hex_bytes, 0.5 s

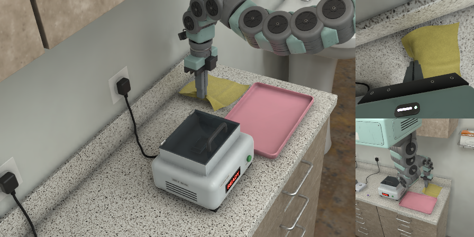R -3 893 1261, -4 100 -4, 60 5 80, 2. Base. Camera 928, -5 62 79, 100 9 0

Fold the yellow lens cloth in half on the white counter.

7FFB62699B6C8037FBFFC800800800
